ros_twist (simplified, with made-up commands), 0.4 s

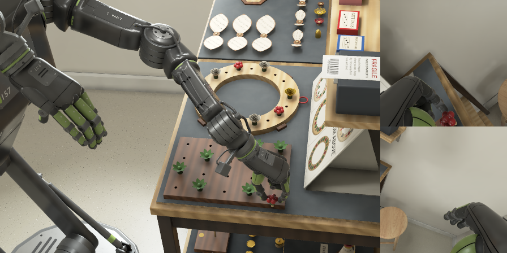R 447 -230 499, 0 0 -100, 100 0 0, 96, tips 15 -12 123, 21 106 124, 4 106 125, -13 107 122, -28 104 102. L 694 90 60, 2 0 -100, -99 -15 -2, 12, tips 15 -28 124, 15 -66 125, 7 -44 70, -10 -40 62, -21 -39 57. Base. Camera 1036 -837 1217, -37 63 -68, 90 43 -9

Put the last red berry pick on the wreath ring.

right_twist: {linear: {x: 0.000, y: 0.000, z: 0.000}, angular: {x: 0.00, y: 0.00, z: 0.00}}
right_gripper: {position: 0.096}
right_thumb: {thumb_x: 0.000, thumb_y: 0.000, thumb_z: 0.000}
right_index: {index_x: 0.000, index_y: 0.000, index_z: 0.000}
right_middle: {middle_x: 0.000, middle_y: 0.000, middle_z: 0.000}
right_ring: {ring_x: 0.000, ring_y: 0.000, ring_z: 0.000}
right_little: {little_x: 0.000, little_y: 0.000, little_z: 0.000}
left_twist: {linear: {x: -0.037, y: 0.132, z: 0.109}, angular: {x: 0.01, y: -0.01, z: -0.12}}
left_gripper: {position: 0.000}
left_thumb: {thumb_x: 0.000, thumb_y: 0.000, thumb_z: 0.000}
left_index: {index_x: 0.000, index_y: 0.000, index_z: 0.000}
left_middle: {middle_x: 0.000, middle_y: 0.000, middle_z: -0.006}
left_ring: {ring_x: 0.000, ring_y: -0.003, ring_z: -0.004}
left_little: {little_x: -0.001, little_y: -0.004, little_z: -0.006}
cmd_vel: {linear: {x: 0.000, y: 0.000}, angular: {z: 0.000}}
